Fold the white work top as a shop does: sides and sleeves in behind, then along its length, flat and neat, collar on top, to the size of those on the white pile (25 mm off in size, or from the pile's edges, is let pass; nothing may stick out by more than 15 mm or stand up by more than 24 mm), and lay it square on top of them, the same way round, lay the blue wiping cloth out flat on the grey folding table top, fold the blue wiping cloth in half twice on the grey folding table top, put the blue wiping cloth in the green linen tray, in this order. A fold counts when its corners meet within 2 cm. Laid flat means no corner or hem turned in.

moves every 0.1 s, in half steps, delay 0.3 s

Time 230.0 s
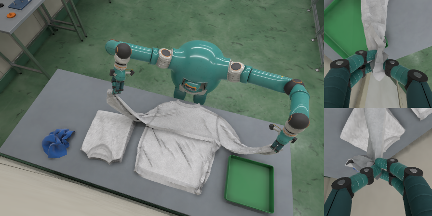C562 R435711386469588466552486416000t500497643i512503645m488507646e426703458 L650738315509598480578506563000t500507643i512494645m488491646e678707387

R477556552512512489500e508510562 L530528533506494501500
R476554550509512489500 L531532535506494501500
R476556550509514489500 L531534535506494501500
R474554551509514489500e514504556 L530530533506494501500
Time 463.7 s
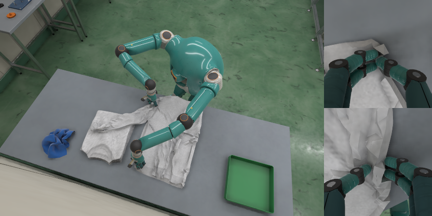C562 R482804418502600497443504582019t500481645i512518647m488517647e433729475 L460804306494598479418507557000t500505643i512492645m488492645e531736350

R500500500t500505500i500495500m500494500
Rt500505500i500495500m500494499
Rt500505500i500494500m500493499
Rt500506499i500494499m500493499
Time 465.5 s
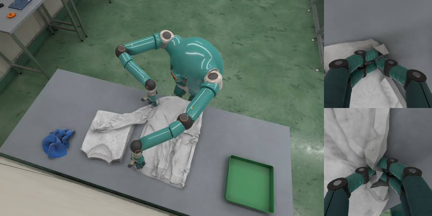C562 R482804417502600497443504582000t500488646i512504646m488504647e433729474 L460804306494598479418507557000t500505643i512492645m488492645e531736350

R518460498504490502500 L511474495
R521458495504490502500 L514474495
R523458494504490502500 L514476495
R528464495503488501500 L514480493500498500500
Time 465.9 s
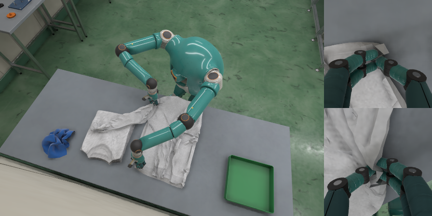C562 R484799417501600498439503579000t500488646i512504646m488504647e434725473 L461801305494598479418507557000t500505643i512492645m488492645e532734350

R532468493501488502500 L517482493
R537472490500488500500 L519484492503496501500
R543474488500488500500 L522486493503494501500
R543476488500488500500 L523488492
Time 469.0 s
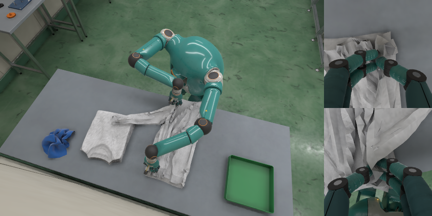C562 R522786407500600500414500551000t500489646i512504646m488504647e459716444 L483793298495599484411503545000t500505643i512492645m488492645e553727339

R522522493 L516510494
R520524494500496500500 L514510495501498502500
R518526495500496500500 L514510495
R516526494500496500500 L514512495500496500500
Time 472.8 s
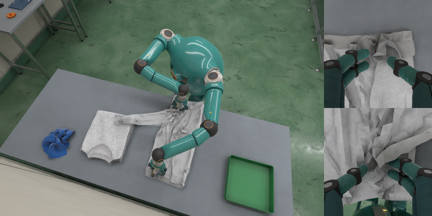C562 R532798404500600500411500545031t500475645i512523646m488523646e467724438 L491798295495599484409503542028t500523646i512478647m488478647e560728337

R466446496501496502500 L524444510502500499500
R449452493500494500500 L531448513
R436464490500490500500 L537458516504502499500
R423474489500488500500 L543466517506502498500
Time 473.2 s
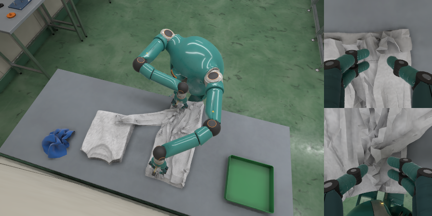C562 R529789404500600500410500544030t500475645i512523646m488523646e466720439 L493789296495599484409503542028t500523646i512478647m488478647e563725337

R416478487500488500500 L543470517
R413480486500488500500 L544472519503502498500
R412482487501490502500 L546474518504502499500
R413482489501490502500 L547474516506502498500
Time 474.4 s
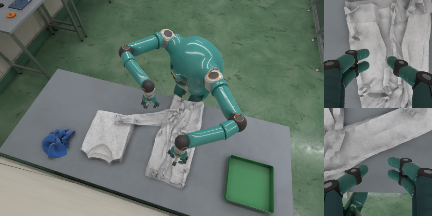C562 R477774395501600500402501521031t500475645i512523646m488523646e443716461 L522769308497600491411502545028t500523646i512478647m488478647e592713338

R412506480499492498500t500497500i500503500m500503500 L548484518503500498500
R412506477499492498500 L547484516504500499500
R414506476499492498500t500497500i500503500m500503500 L547486516506500498500
R414508476499492498500 L548486518
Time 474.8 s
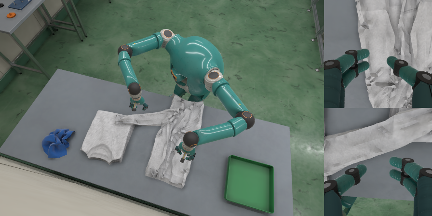C562 R459774391502600500401502515037t500472645i512526646m488527646e440718463 L532765312498600494411501545028t500523646i512478647m488478647e602711341

R413508479500492500500t500496500i500504500m500504500 L547486516503500498500
R413506479500492500500t500497500 L546484518506500498500
R418504478497492499500t500497500i500503500m500503500 L544484516
R432504481497492499500 L538488513503500498500
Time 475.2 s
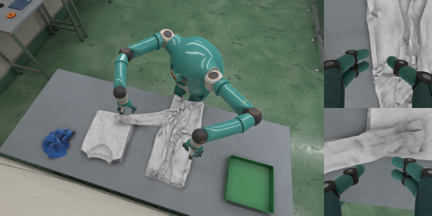C562 R440776386504600500401504510043t500469645i512530646m488530646e442721461 L542762316499600497411500545028t500523646i512478647m488478647e611709345

R449502486 L529492511
R473500492 L516496506
hold
R497500499
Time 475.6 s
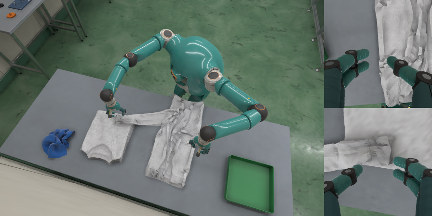C562 R424777382506600500400506504050t500466645i512533646m488533646e449723452 L551759319500600500411500545028t500523646i512478647m488478647e618708349

L498500501
R499502498
R501510497
R502520499 L500500500501500502500
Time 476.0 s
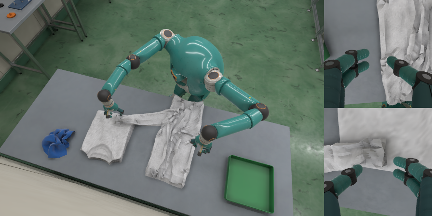C562 R422777381505600499400505504050t500466645i512533646m488533646e453724448 L552758320500600500411500545028t500523646i512478647m488478647e620707350

R503530498
R503536498
R503536498
R502532499
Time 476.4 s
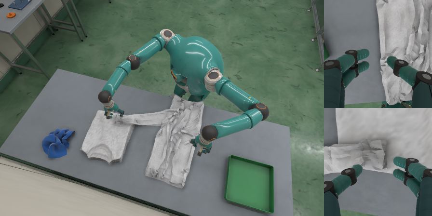C562 R422780381505600499400505504050t500466645i512533646m488533646e453725448 L552758320500600501411499545028t500523646i512478647m488478647e620707350

R502526499
R503522501
R501516502
R498512501
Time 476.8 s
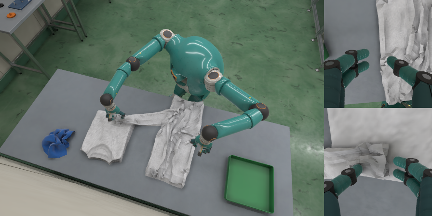C562 R422787381505600499400505504050t500466645i512533646m488533646e452728448 L552758320500600501411499545028t500523646i512478647m488478647e620707350

hold
hold
hold
hold
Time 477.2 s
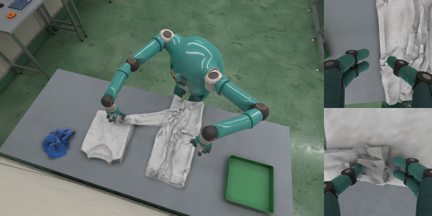C562 R423790381505600499400505504050t500466645i512533646m488533646e452730449 L552758320500600501411499545028t500523646i512478647m488478647e620707350

Rt500505500i500497500m500497500
Rt500502500i500498500m500498500
Rt500503500i500498500m500498500
Rt500509498i500493499m500493499
Rt500502500i500499500m500499500
Rt500507499i500495500m500495500
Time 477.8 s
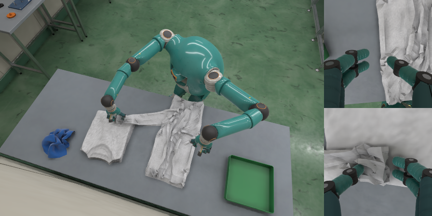C562 R423790381505600499400505504046t500468645i512531646m488531646e452731449 L552758320500600501411499545028t500523646i512478647m488478647e620707350

Rt500497501i500501501m500501501
R502500499t500499500
R503500501t500503500i500497500m500497500
Rt500502501i500497500m500497500
Rt500503499i500496499m500496499
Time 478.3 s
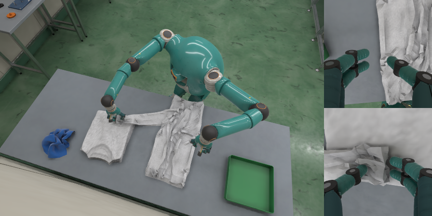C562 R423790381505600499400505504037t500473645i512527647m488527647e452731449 L552758320500600501411499545028t500523646i512478647m488478647e620707350

Rt500499500i500499500m500499500
Rt500501500i500499500m500499500
Rt500503500i500498500m500498500
Rt500501500i500498500m500498500
Rt500502500i500498500m500498500
Rt500508498i500493499m500494499
R502500499t500514496i500489497m500489497
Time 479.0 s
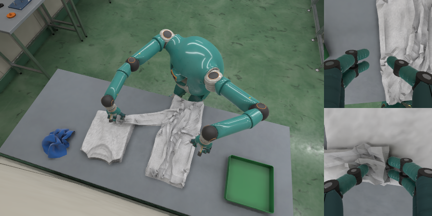C562 R423790381505600499400505504030t500477645i512524646m488524646e451731449 L552758320500600501411499545028t500523646i512478647m488478647e620707350

Rt500514496i500489497m500489497
Rt500510497i500491498m500491498
Rt500507498i500493499m500493499
R503500501t500505499i500494499m500494499
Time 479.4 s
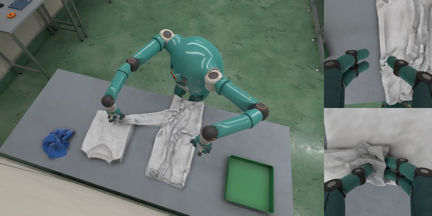C562 R423790381505600499400505504012t500487642i512515645m488516645e451731449 L552758320500600501411499545028t500523646i512478647m488478647e620707350

Rt500504499i500495499m500495499
Rt500505499i500495499m500495499
hold
Rt500506498i500494498m500495499
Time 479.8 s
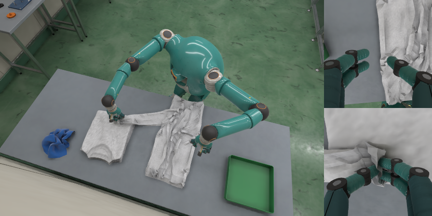C562 R424790381505600499400505504000t500494641i512508644m488508643e451730449 L552758320500600501411499545028t500523646i512478647m488478647e620707350

hold
Rt500506498i500493498m500494498
hold
R502498499t500507497m500494498
R504484502t500508497i500492497m500493498
R507466503497504502500
R509442503493508504500
R513424505491510504500t500509496i500491497m500493497
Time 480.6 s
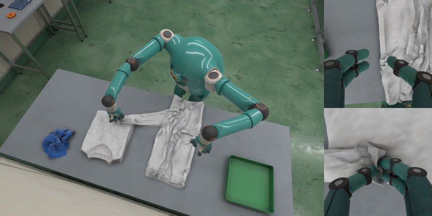C562 R424790381505600499400505504000t500495642i512508645m488507644e451730450 L552758320500600501411499545028t500523646i512478647m488478647e620707350

R519418507489514505500
R522418507488518503500
R528420505487522502500m500492497
R532422505487528502500i500491496
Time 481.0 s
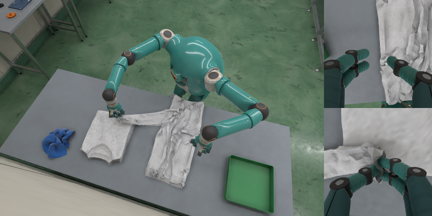C562 R426777382502600494400502510000t500495643i512507645m488506645e445724456 L552758320500600501411499545028t500523646i512478647m488478647e620707350

R534424504488532501500
R536424503487534499500e498452526
R536426503486534500500
R534426504486532500500
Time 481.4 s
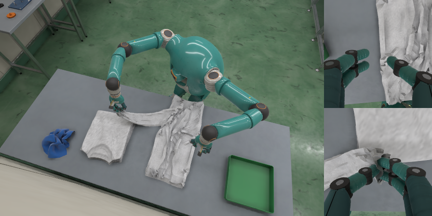C562 R432760383497599484404502527000t500495643i512507646m488506645e440715465 L552758320500600501411499545028t500523646i512478647m488478647e620707350

R536428503486532500500
R540434502486532500500
R542440501487534499500
R543448500489534495500
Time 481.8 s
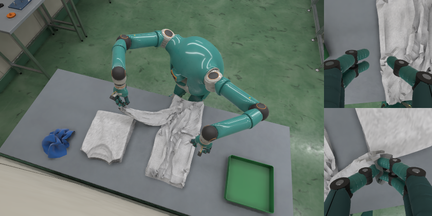C562 R440743383492596475413506550000t500495643i512507646m488506645e440705470 L552758320500600501411499545028t500523646i512478647m488478647e620708350

R546454500491534494500
R548458499491534494500
R548458499489534495500i500490496
R550460500489534495500
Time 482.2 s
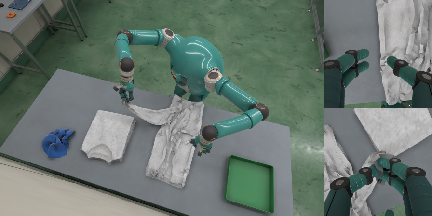C562 R449731383486594469429512569000t500495643i512507646m488506645e442697472 L552758320500600501411499545028t500523646i512478647m488478647e620708350

R550460500489534495500
R548460499489532495500t500510496
R538468499492526496500
R528476498495520496500m500492496
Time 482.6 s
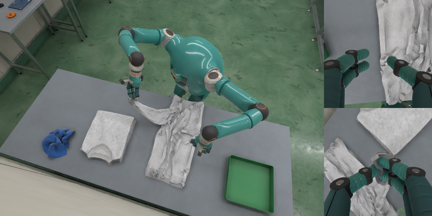C562 R459722383481592466449521583000t500495643i512507646m488506645e446691471 L552758320500600501411499545028t500523646i512478647m488478647e620708350

R515488497496512498500t500510495m500491496
hold
R500500500
hold
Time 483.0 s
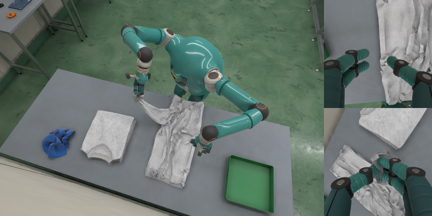C562 R467716383478591465465527590000t500496643i512507646m488506645e451686469 L552758320500600501411499545028t500523646i512478647m488478647e620708350

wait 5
B500501505
B499502515
B499502529
B499503542
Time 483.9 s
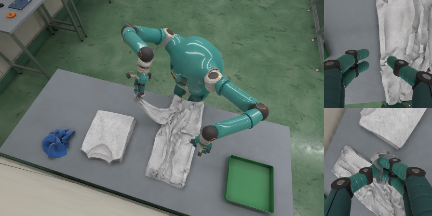C562 R467716383478591464466527590000t500496643i512507646m488506646e452685469 L552758320500600501411499545028t500523646i512478647m488478647e620708350

B499504553
B499504562
B498505569
B498505574
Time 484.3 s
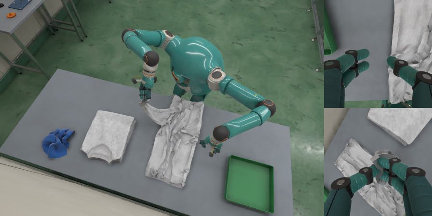C562 R477716374481591462457527586000t500496643i512507646m488506646e453685460 L568758319500600500407500536028t500523646i512478647m488478647e630708355

B498506576
B498506575
B498505571
B499504565
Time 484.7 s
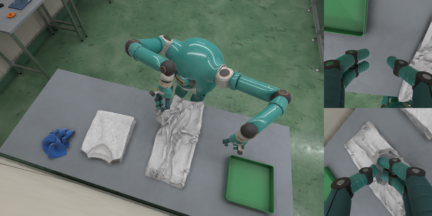C562 R502716358489591459440527575000t500495643i512507646m488506646e460685438 L603758324499600500401499516028t500523646i512478647m488478647e655708371

B499504557
B499503547
B499503535
B500502521
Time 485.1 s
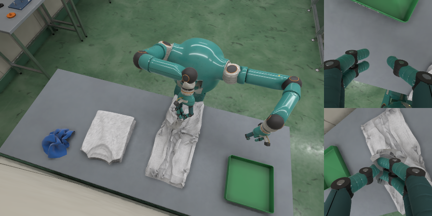C562 R529716347498591458426527561000t500495643i512507646m488506646e472685417 L635758335499600500400499495028t500523646i512478647m488478647e677708392

hold
hold
Ri500489495
hold
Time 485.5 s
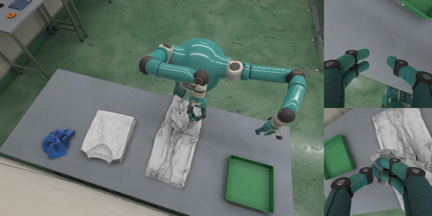C562 R542715345502591458420527554000t500495643i512507646m488506646e480685407 L648758342499600500401499486028t500523646i512478647m488478647e686708405

hold
R500500500
hold
hold
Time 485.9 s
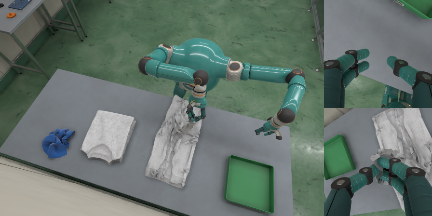C562 R541716345502591458421527554000t500495643i512507646m488506646e480685407 L648758341499600500401499486028t500523646i512478647m488478647e686708405

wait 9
R502502499
R507508488499502496500
R512518475498506494500
R518528462498510489500
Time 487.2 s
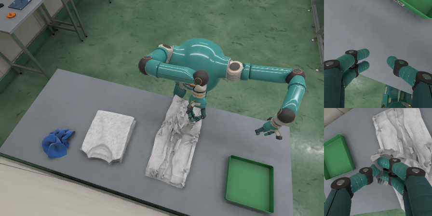C562 R541716345502591458421527554000t500495643i512507646m488506646e480685407 L648758341499600500401499486028t500523646i512478647m488478647e686708405

R524534450497512485500
R528538445496512483500
R527540443496512483500
R526540446497512485500
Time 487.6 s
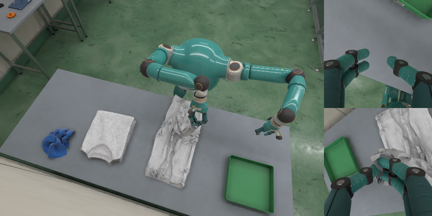C562 R545720338505590457425532558000t500495643i512507646m488506646e482688404 L648758341499600500401499486028t500523646i512478647m488478647e686708405

R526542446497512485500
R527544450496512483500
R525546452497512485500
R525550454497510488500
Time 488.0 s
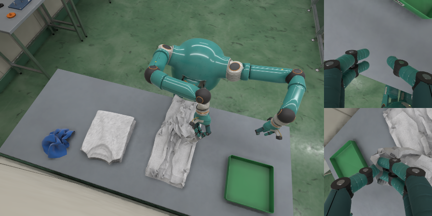C562 R551729326512588454435542564000t500495643i512507646m488506646e487694399 L648758341499600500401500486028t500523646i512478647m488478647e686708405

R524554457497510488500
R523556458498510489500
R521556459498510489500
R522558461498510489500
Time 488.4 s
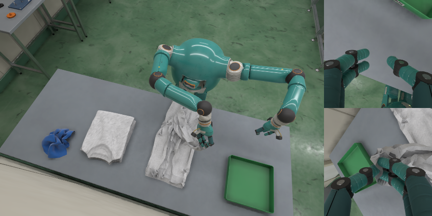C562 R557739316517586452445549568000t500495643i512507646m488506646e493702395 L648758341499600500401499486028t500523646i512478647m488478647e686708405

R523558463498510489500
R522556461498510489500
R522556461498510489500
R518546469497508492500
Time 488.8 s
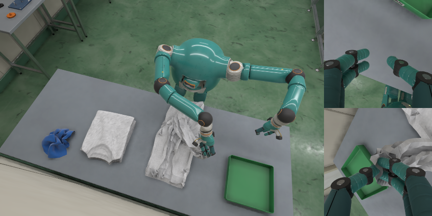C562 R562752307520584450455553572000t500495643i512507646m488506646e499710392 L648758341499600500401500486028t500523646i512478647m488478647e686708405

R512532478498506494500
R505514487
hold
hold
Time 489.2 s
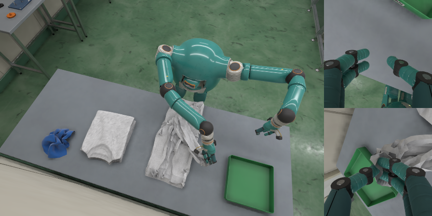C562 R566762300522582447463557574000t500495643i512507646m488506646e507719390 L648758341499600500401500486028t500523646i512478647m488478647e686708405

R500500500
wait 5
R506502498
R511502495499500498500
R519504492
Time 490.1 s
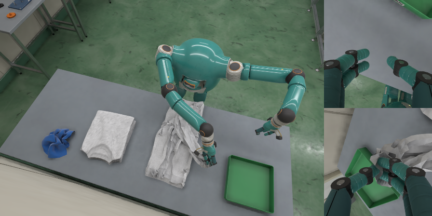C562 R566764299522582447464557574000t500495643i512507646m488506646e509720390 L648758341499600500401499486028t500523646i512478647m488478647e686708405

R520504491499500498500
R525506490
R524506489496500498500
R527506489
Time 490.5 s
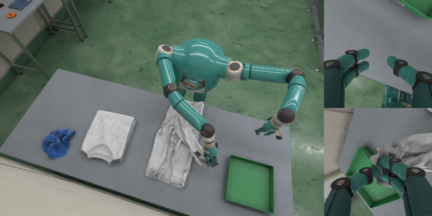C562 R569764298523581447465558573000t500495643i512507646m488506646e512721390 L648758341499600500401499486028t500523646i512478647m488478647e686708405

R522504490498500497500
R519502492
R513502494
R508502497
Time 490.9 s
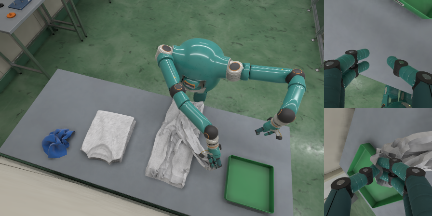C562 R574766296525580446466560573000t500495643i512507646m488506646e521723392 L648758341499600500401500486028t500523646i512478647m488478647e686708405

hold
hold
hold
hold
